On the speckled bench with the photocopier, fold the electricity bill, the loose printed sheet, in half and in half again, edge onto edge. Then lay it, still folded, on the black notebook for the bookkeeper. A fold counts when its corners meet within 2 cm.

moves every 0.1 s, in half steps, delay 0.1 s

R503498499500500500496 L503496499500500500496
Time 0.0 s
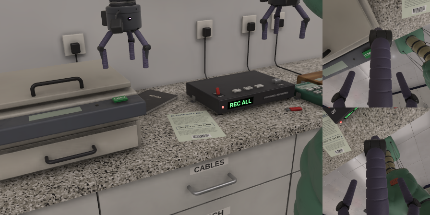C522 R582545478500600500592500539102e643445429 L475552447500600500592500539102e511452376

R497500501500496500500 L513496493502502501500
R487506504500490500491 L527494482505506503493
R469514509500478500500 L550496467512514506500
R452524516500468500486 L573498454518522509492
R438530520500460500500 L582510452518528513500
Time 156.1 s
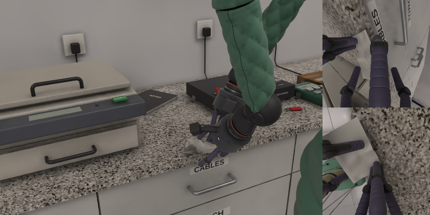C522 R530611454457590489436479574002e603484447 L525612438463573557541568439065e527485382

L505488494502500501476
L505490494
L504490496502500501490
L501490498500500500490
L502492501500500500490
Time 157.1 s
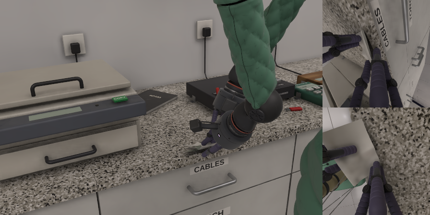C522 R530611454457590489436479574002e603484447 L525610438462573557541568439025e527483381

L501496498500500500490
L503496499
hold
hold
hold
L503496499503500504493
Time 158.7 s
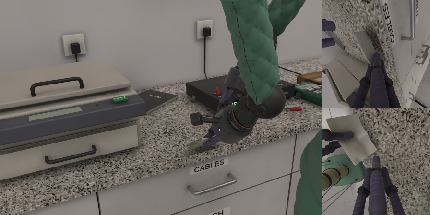C522 R541593460457590489436478574042e617469446 L525603439461570560539572442007e529479378

R607430541500500500512 L477452555501500503500
R618442542 L467466582503500504500
R619450540499500497509 L461476604
R604458534 L457484617505500503500
R584468525 L455486621
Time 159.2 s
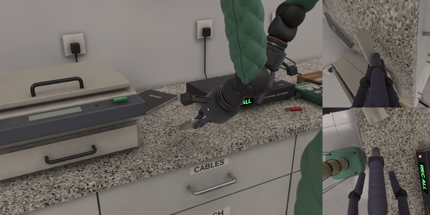C522 R563582469457590490436478574060e637460444 L518596456459568561538573443007e529476382

R552480513 L455488621505500503500
L455486621505500503500
R509494500 L455486621505500503500
L454486622505500503500
L454486622
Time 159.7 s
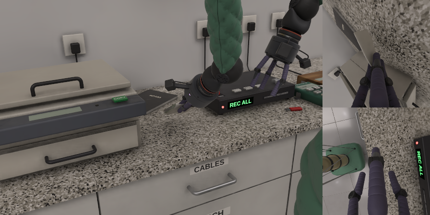C522 R570579471458590489436479574060e642458443 L509594481458565563536576446007e527482394

L455486621505500503500
L455486621
R501498498 L455486621505502503500
L454488618505502503500
L454494613
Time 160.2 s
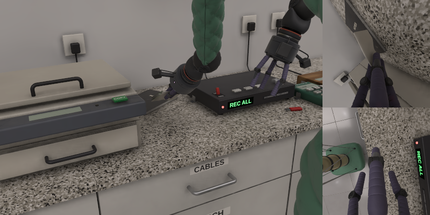C522 R570579471458590489436479574060e642458443 L499593506457563565535578448007e526489407

L453502602504500502500
L453512588
L459516567
L469514547
L480508526
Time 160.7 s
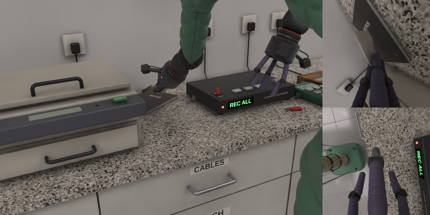C522 R570579471458590489436479574060e642458443 L490595524457562565535578448007e524500417

hold
L497498501
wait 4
L500496496
hold
hold
hold
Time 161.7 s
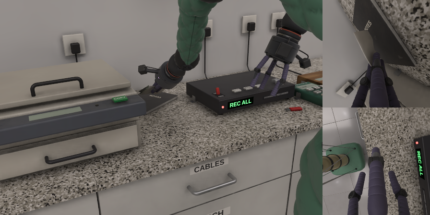C522 R570579471458590489436479574060e642458443 L489596525457562565535579449007e524501418

L496500504
L488506514
L477512529
L469518538
L466522541
L470524537
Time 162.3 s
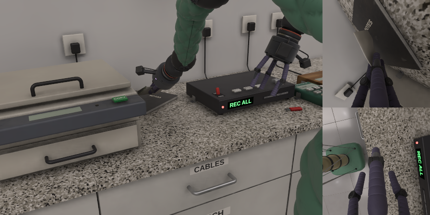C522 R570579471458590489436479574060e642458443 L485598530457562565535578448007e523508422

L480524526
L491522513
L496518504
L498514499
hold
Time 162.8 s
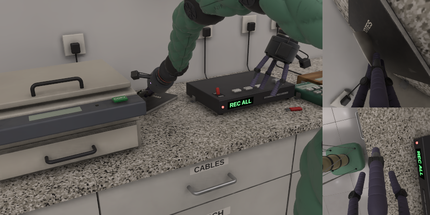C522 R570579471458590489436479574060e642458443 L482604535457562565535578448007e523515425

hold
hold
hold
L502498496502500501506
L502500496502500501515
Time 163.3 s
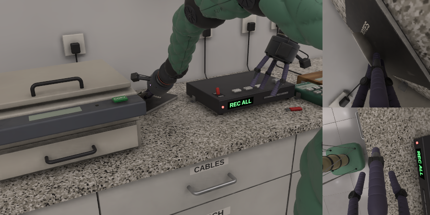C522 R570579471458590489436479574060e642458443 L482605535457562566535579449007e523515425

L502502496
L503502495499500502521
L505502491
L509502487500500500516
L514500478
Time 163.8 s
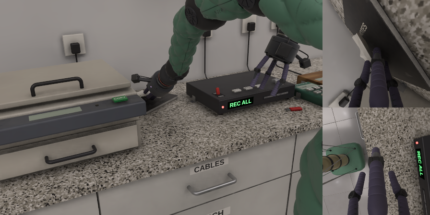C522 R570579471458590489436479574060e642458443 L482606534456562566534579449029e523516424

L521498468
L524494461
L529488456500500500503
L531476453498500499500
L534464450495500497517
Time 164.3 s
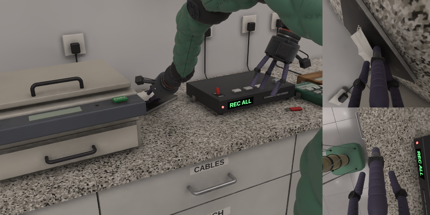C522 R570579471458590489436479574060e642458443 L487605527456562566534579449032e524511420

L534448450488500492500
L533440452479500487520
L528444458477500484500
L523454467479500485500
L515472479
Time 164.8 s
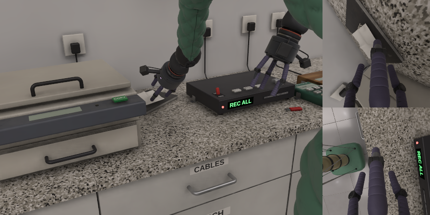C522 R570579471458590489436479574060e642458443 L492595518461571558540570441060e523494416

hold
hold
hold
hold
hold
L490498506496498498494
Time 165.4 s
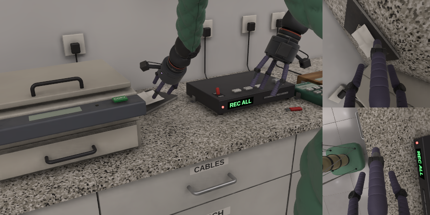C522 R570579471458590489436479574060e642458443 L493594517463574556541567439060e522491416

L478502516493496496479
L461506532489494495500
L450512542487490491467
L444514548486490488500
L445516546484490487483
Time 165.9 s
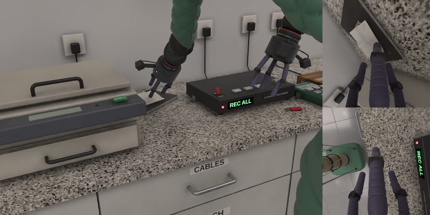C522 R570579471458590489436479574060e642458443 L487595523464579550546562436030e520496423

L460522536486494488500
L473526527488496489500
L486524515491498491500
L493516510494500495500
L498508504
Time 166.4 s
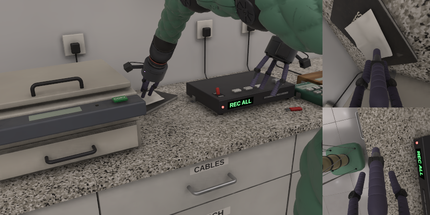C522 R570579471458590489436479574060e642457443 L480601529468586540554551433022e520510429

L500502500498500499500
hold
hold
hold
hold
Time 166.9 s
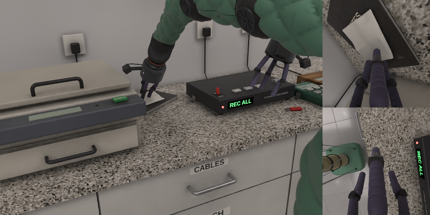C522 R570579471458590489436479574060e642458443 L479602530469587539554550432023e521512429

hold
hold
L502494496
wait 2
L502500496
L503504495
L503510495
L503514495
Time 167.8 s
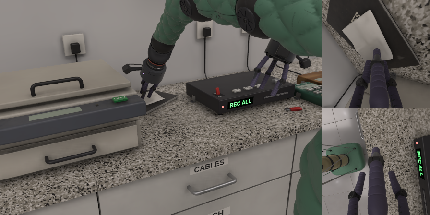C522 R570579471458590489436479574060e642458443 L479602530469587539554550432023e521512429

L504516496
L504516496
L503514495
L502514496
L502512496
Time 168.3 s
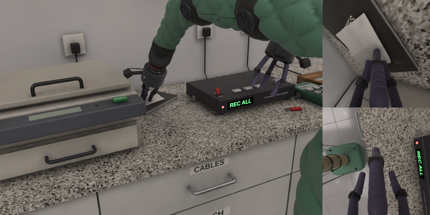C522 R570579471458590489436479574060e642458443 L480606530469587539554550432023e521515430

L502510496
L502508496
L503510495
hold
hold
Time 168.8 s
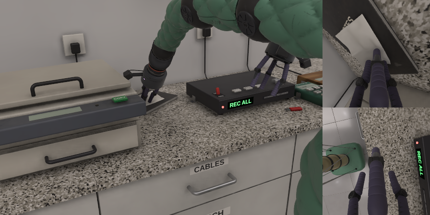C522 R570579471458590489436479574060e642458443 L480607530469586540554551433022e521516430

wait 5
L503506495
L503502495
L503496495
L502488496
L499480497
L497472501
L494468504
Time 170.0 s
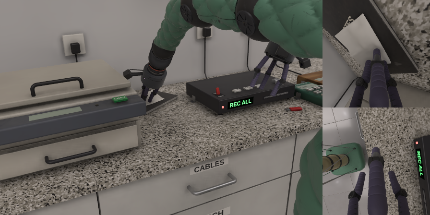C522 R570579471458590489436479574060e642458443 L479606530469587539554550432023e521514430

L490468506
L490476506
L490484506
hold
L497494501
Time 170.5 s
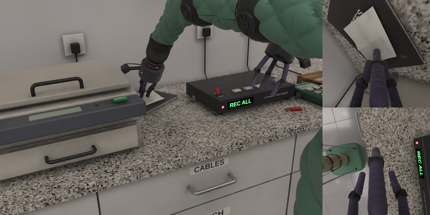C522 R570579471458590489436479574060e642458443 L477601532469587539554550432023e521515430

hold
hold
hold
L502500496
L502504496
L502510496
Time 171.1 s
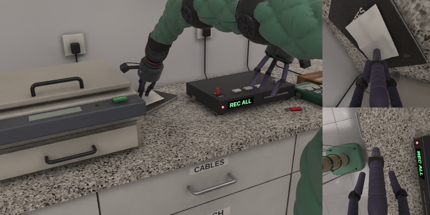C522 R570579471458590489436479574060e642458443 L477601532469587539554550432023e521516430

L502514496
L502518496
L503518495
L503516495
L502512496
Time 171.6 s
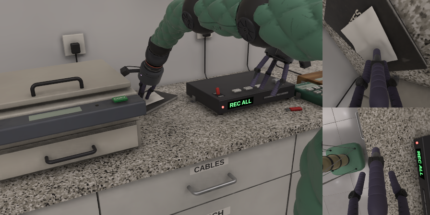C522 R570579471458590489436479574060e642458443 L477605532469587539554550432023e522520431

L502512496
L502510496
L503508495
L503508495
hold
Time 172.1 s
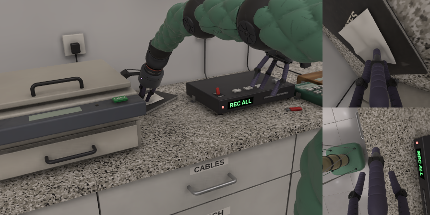C522 R570579471458590489436479574060e642458443 L477607532469586540554550432022e522522431

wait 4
L503506495
L503502495
L503494495
L505486494
R499496497 L509476496
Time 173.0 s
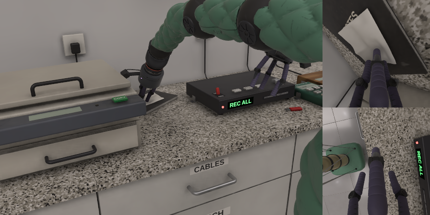C522 R570579471458590489436479574060e642458443 L477607532469587539554550432023e522521431

L514468498500500500505
L528466503
L539472506500500500507
L545482509
L540488509
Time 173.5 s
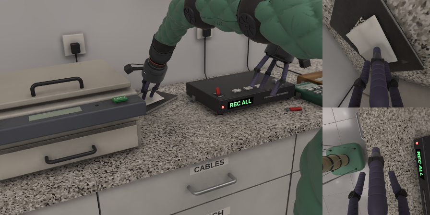C522 R570579471458590489436479574060e642457443 L482602534469587539554550432030e524515431

L527494505
hold
hold
hold
hold
L511496501
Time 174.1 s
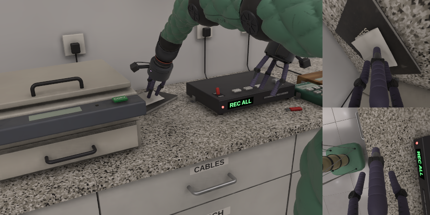C522 R570579471458590489436479574060e642457443 L485602535469587539554550432030e525515432

L517498506
L524502514
L525508517
L520512514
L514516507
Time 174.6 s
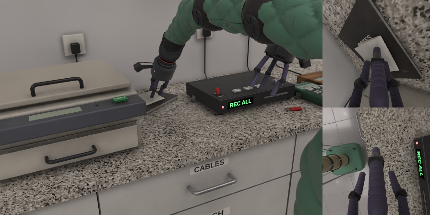C522 R570579471458590489436479574060e642457443 L489603538469587539554550432030e529520434

L508516502
L504516497
L502514496
L500512496
L503510495
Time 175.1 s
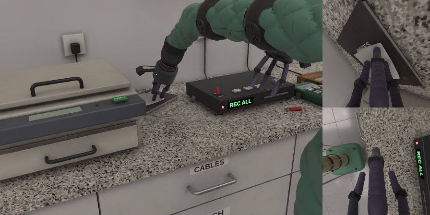C522 R570579471458590489436479574060e642457443 L490606539469587539554550432029e530524434

R501498498 L501510494
hold
hold
hold
hold
hold
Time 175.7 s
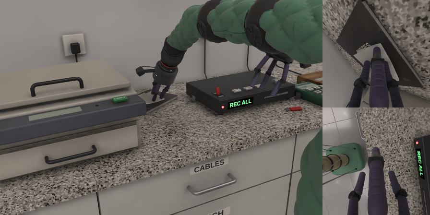C522 R570579471458590489436479574060e642458443 L490607539469586540554550432029e530525434

L504506493
L504502493
L502494492
L502486492500500500503
L499474488500500500503
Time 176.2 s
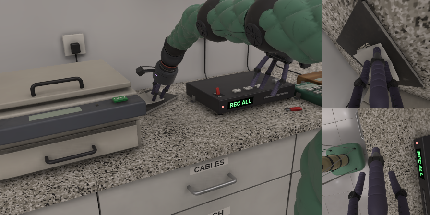C522 R570579471458590489436479574060e642458443 L490606539469587539554550432029e530523434

L496464485500500500506
L489450477
L483444467500500500516
L473440455
L468442448500500500504
